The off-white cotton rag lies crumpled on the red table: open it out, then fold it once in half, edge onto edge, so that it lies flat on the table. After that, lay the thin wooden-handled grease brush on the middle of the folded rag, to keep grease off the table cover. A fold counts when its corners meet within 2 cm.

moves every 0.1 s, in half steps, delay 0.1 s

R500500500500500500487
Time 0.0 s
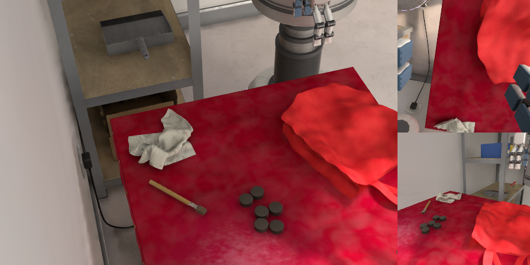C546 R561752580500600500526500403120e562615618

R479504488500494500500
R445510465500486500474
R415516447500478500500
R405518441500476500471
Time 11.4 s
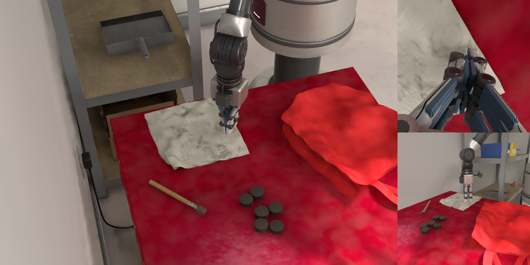C546 R507802542500600500588501453000e531683597

R529514496
R550506498
R565504500
R571504500
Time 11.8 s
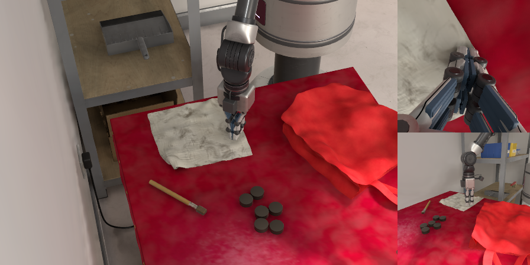C546 R515805542500600500589500454000e535682596

R569504499
R545504500
R522504500
hold
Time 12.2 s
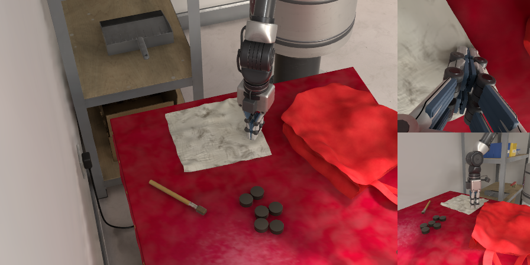C546 R524805541500600500589500454000e540680595

R502504501
hold
R497486503
R487456506
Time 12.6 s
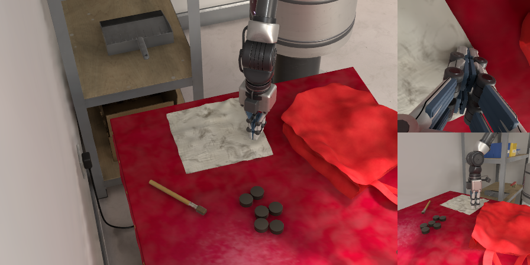C546 R524804542500600500589500454000e540680595

R466430510498500499510
R441426520498500499508
R416444527501502498515
R402468530501502498500
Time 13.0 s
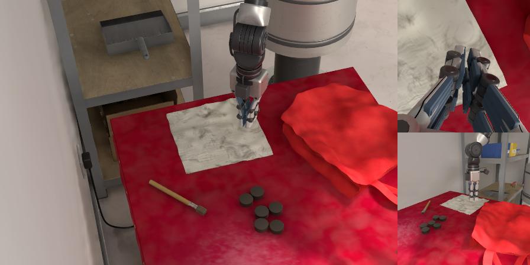C546 R514792545500600499588499453007e535671601

R397488533501502498516
R394496536
R392500535500500500512
R394500536500500500500
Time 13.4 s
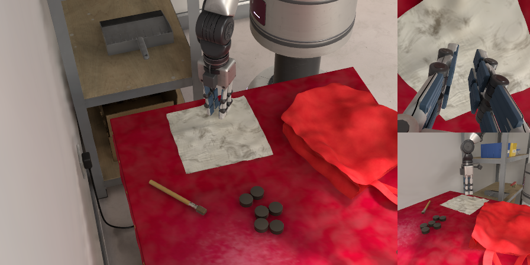C546 R492790552502600499588498453029e524672606

R394502534498502499513
R394504534
R396518535
R401534532500500500500
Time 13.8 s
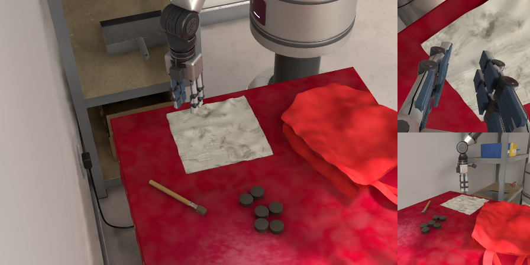C546 R471792559503600498588497452039e513677610

R424538524
R459524512
hold
hold
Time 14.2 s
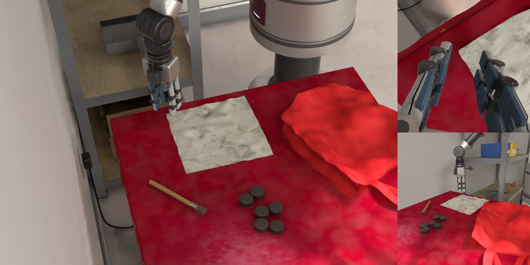C546 R464796561503600498588497452039e507684612

hold
R500500500
R500512500
R500534500
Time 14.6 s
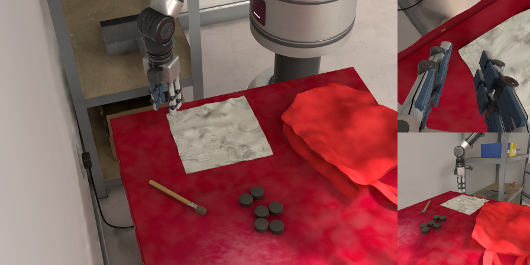C546 R464797561503600498588497452039e507684612

R500548500
R500546500
R497528501500500500489
R494514504
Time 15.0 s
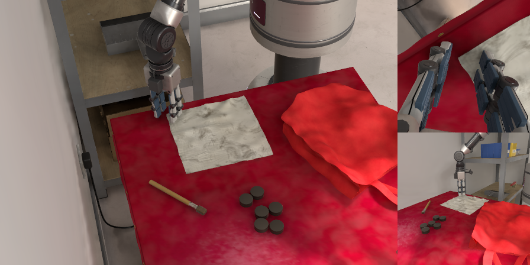C546 R464804561503600499588497452038e506690610

R489506506500500500480
R488508508
R488508508500500500490
R488508508500500500491
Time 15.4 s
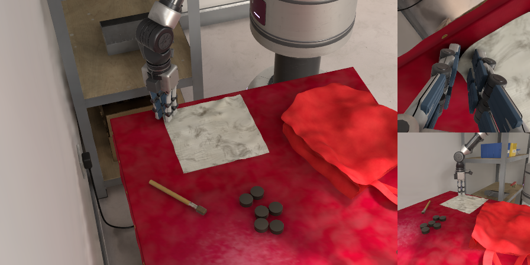C546 R462804562503600498588496452016e505690611

R486510508502500501492
R486510508501500503494
R491510507
hold
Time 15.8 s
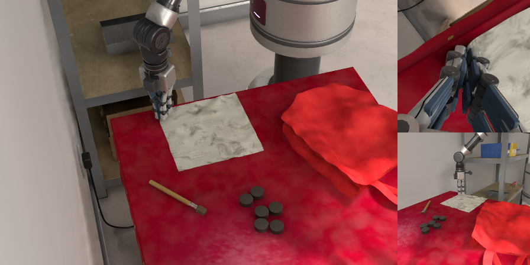C546 R460805563503600498588496452004e504691612

hold
hold
R525484491502492501500
R553462474502484501500
R581448459500478500495
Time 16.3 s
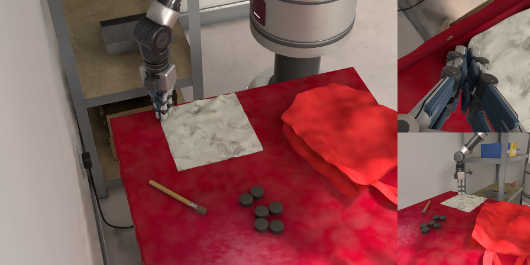C546 R466800560503600499590497458003e506688611

R590454458500474500500
R593468461500470500500
R594478462500466500500
R590484473501462498500
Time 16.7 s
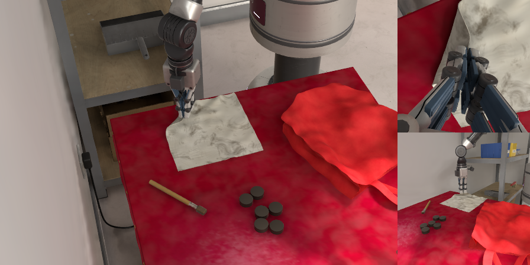C546 R482795553502600499596497474002e517679607

R581488485501460498500
R569490499501460498500
R561490509500460500500
R553494519500458500500
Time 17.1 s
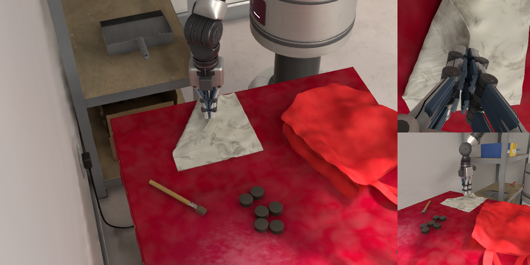C546 R496792552503600500600497500002e524673605

R548498525500458500500
R540502531501458498500
R534504533501458498500
R528506537501458498500
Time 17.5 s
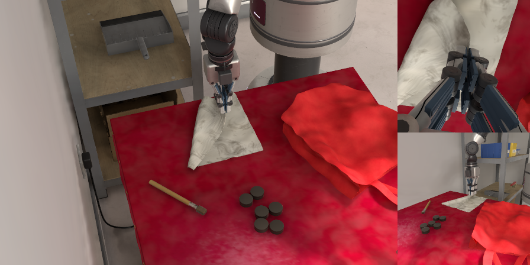C546 R505793558503600501595497532002e528668606

R524508537500458500500
R519510540500458500500
R516512541500458500500
R512516541500460500500
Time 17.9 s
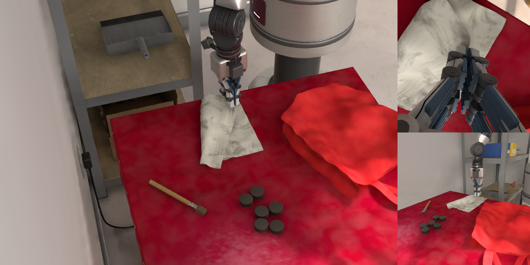C546 R509795566503600501582497557002e529665608

R509518542500458500500
R503524542502458501500
R498526542502458501500
R494530543500458500500
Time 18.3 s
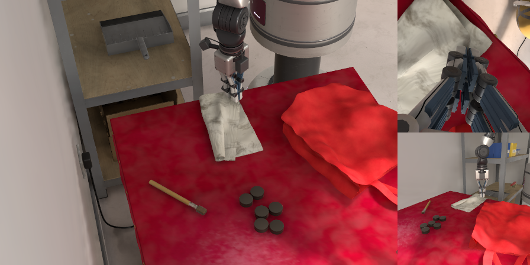C546 R509799573502600503566497575002e528664609

R494530538500462500500
R496520526500474500500
hold
R499500502
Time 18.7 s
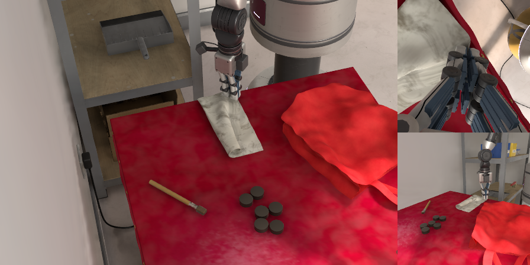C546 R509803578502600503551497586002e526665609

hold
hold
hold
R500500500500500500513
hold
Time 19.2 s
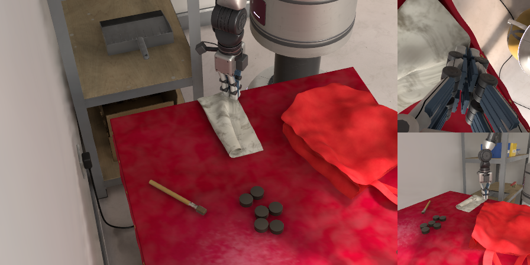C546 R508803578502600503551497586004e526665609

R500502500
hold
hold
hold
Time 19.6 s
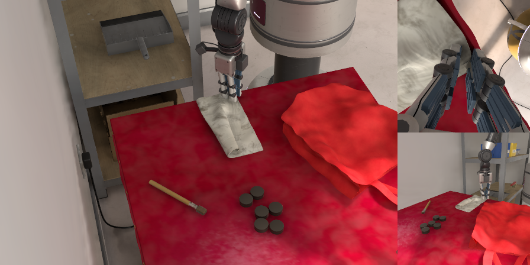C546 R508803578502600503551497586015e526666609

hold
R501502503
R506502511
R513502522
R516500530
R518500535
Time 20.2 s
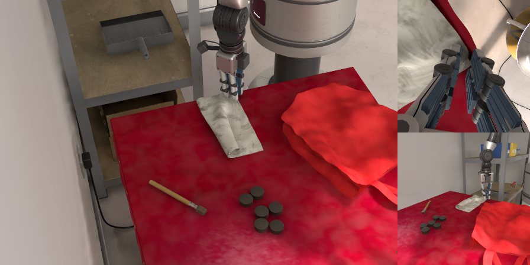C546 R511803582502600503551497586015e527664610

R516488530
R513464522
R507448498500506500500
R505448470500516500500
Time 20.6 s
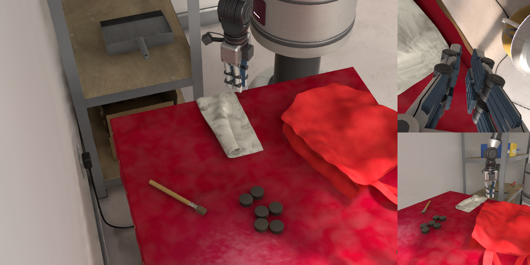C546 R513797586501600502552497585015e529659614

R505460438500528500496
R505472416500536500500
R506484408499540502495
R504496407499542502500
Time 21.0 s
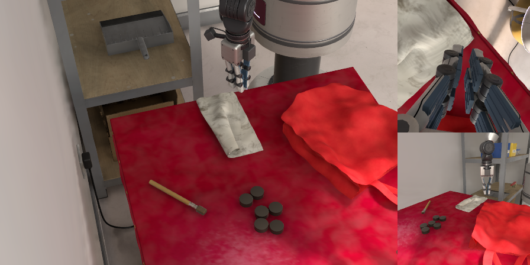C546 R514791570501600502572498570009e533659611

R504504403499542502500
R504510403497542501500
R505514405497542501497
R505514405497542501500
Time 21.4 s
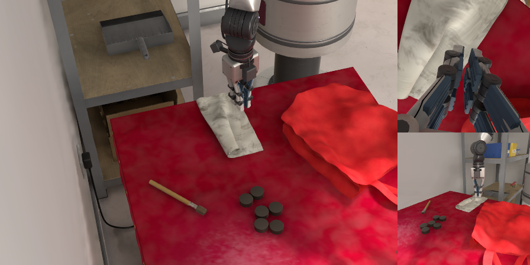C546 R515793551501600501588499547003e535668604

R504512407497542501494
R503512405497542501500
R503510426497532501500
R503506458497518501500
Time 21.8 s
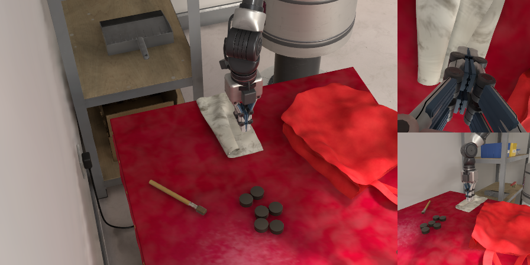C546 R515795536500600501597500525000e536680596

hold
hold
hold
R496524499
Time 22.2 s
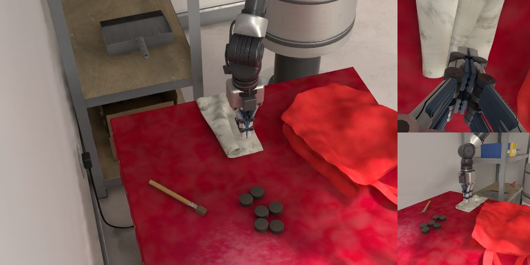C546 R516795534500600500597500523000e537681596

R494544498
R489550496
R485536494
R489520496500498500500
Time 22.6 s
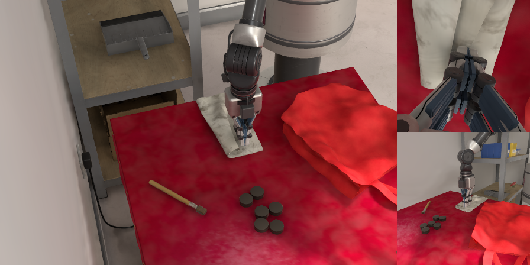C546 R513803533500600500597500523000e535687594

R498514499
R516504502500492500500
R530500505500484500500
R542502508500480500500
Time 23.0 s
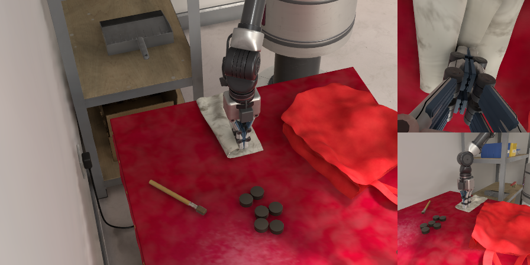C546 R516804534500600500596500528000e536687593

R540502507500480500500
R541502510500480500500
R538502506500480500500
R528502505
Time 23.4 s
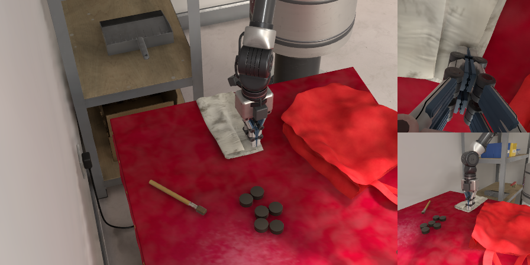C546 R523804535499600500592501540000e540684593

hold
hold
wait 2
R510502502
R522502504
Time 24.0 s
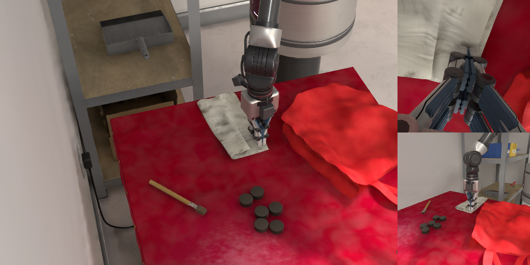C546 R525804535500600500591501542000e541684593

R532502506
R529502507
R519502505
hold
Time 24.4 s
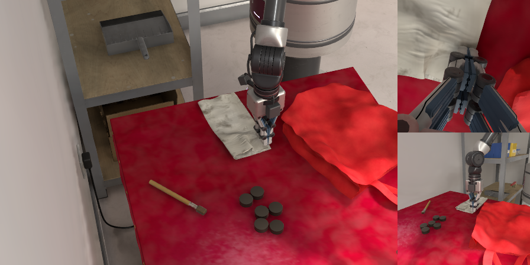C546 R530804537499600500591501542000e544682593

hold
hold
hold
R491466490496502499510
R478434480493504497514
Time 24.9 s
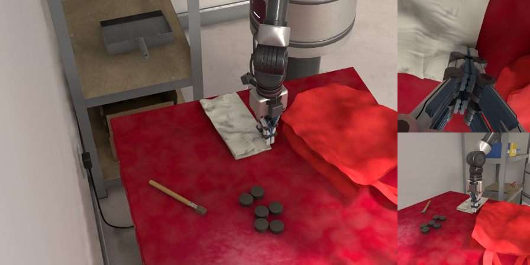C546 R530803536500600500591500542000e544681594

R453420462484510498500
R435440451478516496524
R425466438470520495500
R424484436465522495519
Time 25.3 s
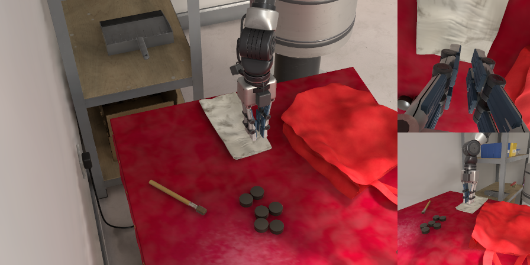C546 R519791527502599485594503533025e538676598

R425496438464524494500
R422498437463524496517
R421498439464524494500
R422496437463524496519
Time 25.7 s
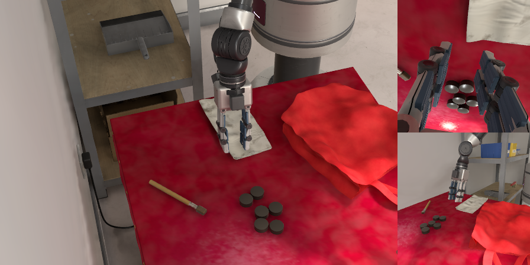C546 R505790516501593462598506517046e530680599

R422496437463524496500
R422496437463524496518
R421496439464524494500
R422498437464524494518
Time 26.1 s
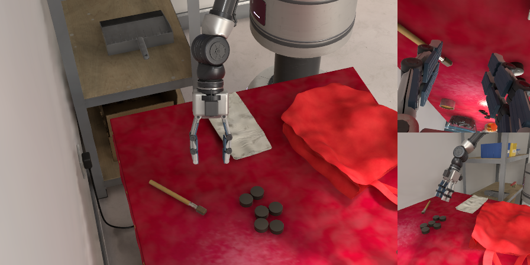C546 R490789504496581442600504500069e523687599

R423500438463524496500
R425506438467522498500
R428518444477514498500
R436530449
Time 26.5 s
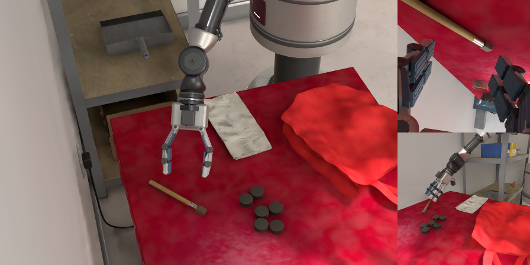C546 R474791491489568427599500485080e518702598

R459528467
hold
hold
hold
